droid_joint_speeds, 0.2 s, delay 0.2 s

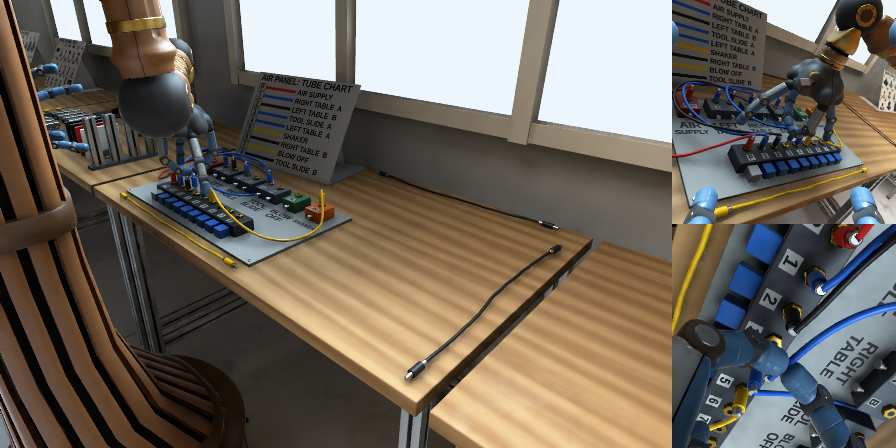R joints -85 -11 27 108 5 -98 73, 311 66 91, 0 0 -100, 97 -25 0, 0, tips 0 -9 164, 121 0 174, 0 10 164, -121 0 175. L joints 13 -56 33 98 126 -90 33, 122 297 244, 84 -55 2, -19 -26 95, 195, tips 0 110 179, 110 0 179, 0 -109 179, -109 0 179. Torso joints 623. Camera -220 -1006 505, 63 64 -44, 72 -70 0

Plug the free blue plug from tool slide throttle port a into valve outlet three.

[0.00, 0.00, 0.00, 0.00, 0.00, 0.00, 0.00, 1.00, 0.000, 0.000, 0.000, 0.000, 0.000, 0.000, 0.000, 0.000, 0.000, 0.000, 0.000, 0.000, 0.00, 0.00, 0.00, 0.00, 0.00, 0.00, 0.00, 0.00, 0.000, 0.000, 0.000, 0.000, 0.000, 0.000, 0.000, 0.000, 0.000, 0.000, 0.000, 0.000, 0.000]
